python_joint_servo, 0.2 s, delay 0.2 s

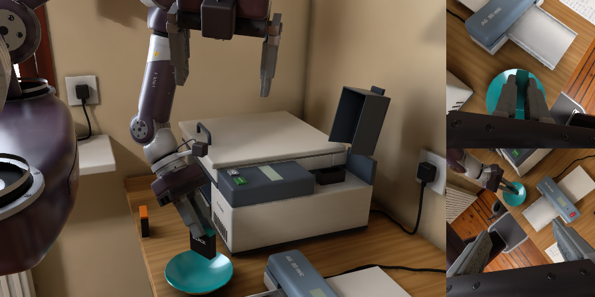R joints -4 -1 0 134 33 44 101, 335 -85 462, 11 39 -92, 87 -48 -10, 94. L joints 10 47 46 103 125 47 -21, 358 104 129, 31 -56 -77, -88 -48 0, 17. Torso joints 843. Camera 169 -567 567, 30 88 -36, 95 -33 0
right.servo_j([-0.072, -0.023, -0.006, 2.344, 0.579, 0.761, 1.755])
right.gripper.move(0.094)
left.servo_j([0.171, 0.820, 0.804, 1.800, 2.176, 0.823, -0.373])
left.gripper.move(0.017)
torso.move(0.843)

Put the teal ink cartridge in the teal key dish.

right.servo_j([-0.072, -0.021, -0.011, 2.346, 0.578, 0.762, 1.756])
left.servo_j([0.169, 0.900, 0.819, 1.740, 2.186, 0.831, -0.429])
left.gripper.move(0.000)
